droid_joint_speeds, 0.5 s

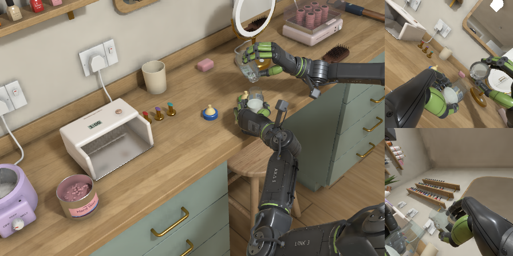R joints 63 37 -73 65 -149 -42 -149, 671 -107 160, 67 70 -23, 2 29 96, 43, tips 17 15 124, 21 72 125, 4 73 126, -13 71 122, -28 66 109. L joints 40 9 -57 87 -26 -46 146, 619 -79 59, 57 -79 -21, -81 -59 0, 43, tips 16 -16 125, 21 -74 126, 4 -74 126, -12 -73 121, -28 -67 109. Torso joints 320. Camera -47 652 820, 61 -45 -65, -64 -76 -8

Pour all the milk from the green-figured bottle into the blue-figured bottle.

[-0.02, 0.07, 0.03, 0.26, 0.30, 0.46, 0.35, 0.71, 0.000, 0.000, 0.000, 0.000, 0.000, 0.000, 0.000, 0.000, 0.000, 0.000, 0.000, 0.000, 0.000, 0.000, 0.000, 0.00, 0.00, 0.00, 0.00, 0.00, 0.00, 0.00, 0.70, 0.000, 0.000, 0.000, 0.000, 0.000, 0.000, 0.000, 0.000, 0.000, 0.000, 0.000, 0.000, 0.000, 0.000, 0.000, 0.000]
